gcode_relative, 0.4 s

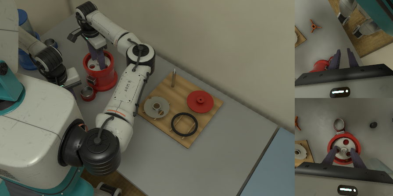R 515 29 124, 0 0 -100, 55 83 0, 56. L 272 31 136, 0 0 -100, -75 67 0, 28. Base. Camera -147 -428 996, 53 19 -83, 33 -94 0

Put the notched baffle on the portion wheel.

T1 G91 G1 X-2.8 Y-6.1 Z42.4 A0.0 B0.0 C1.3 S55.7
